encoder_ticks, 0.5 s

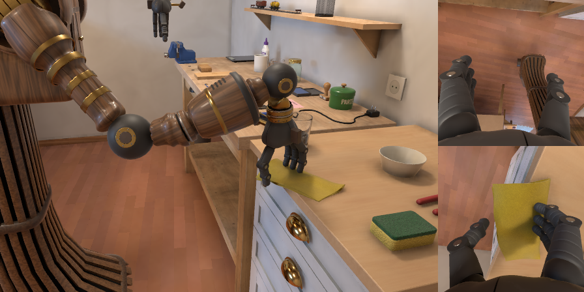R joints 33 24 80 26 -108 -28, 625 -407 911, 12 5 -99, 90 42 13, 80, tips 0 -49 145, 23 47 147, 0 48 147, -23 48 147. L joints -10 141 121 -47 57 -68, 434 370 1152, 0 0 -100, 0 -100 0, 126, tips 0 76 145, 23 -74 147, 0 -74 147, -23 -74 147. Torso joints 770. Camera 280 -1101 1315, 24 88 -41, 97 -25 1
2428,2322,2961,2339,822,1730,80,0,-49,145,23,47,147,0,48,147,-23,48,147,1934,3652,3420,1509,2702,1278,126,0,76,145,23,-74,147,0,-74,147,-23,-74,147,770

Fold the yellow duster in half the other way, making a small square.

2446,2301,2933,2307,827,1774,80,0,-50,145,23,48,147,0,48,147,-23,47,147,1932,3656,3418,1513,2700,1275,126,0,76,145,23,-74,147,0,-74,147,-23,-74,147,770
